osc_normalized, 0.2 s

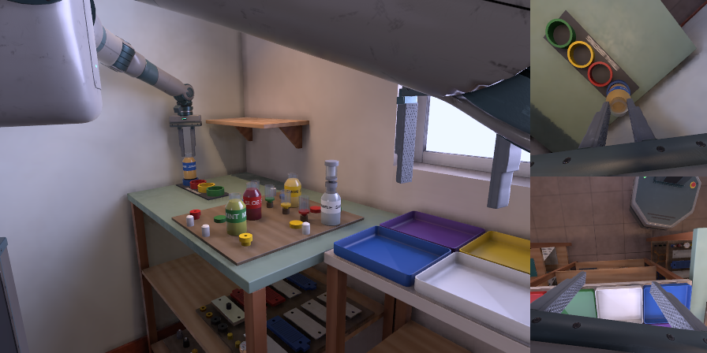R 541 -323 252, 0 0 -100, 0 100 0, 128. L 446 838 145, 0 -1 -100, -92 40 0, 33. Base. Camera 133 -619 374, 41 88 -23, 90 -43 -3

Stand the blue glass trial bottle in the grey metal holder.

[0.000, 0.000, 0.000, 0.000, 0.000, 0.000, -1.00, -0.002, -0.003, -0.014, 0.000, 0.000, 0.000, 0.63, 0.000, 0.000, 0.000]
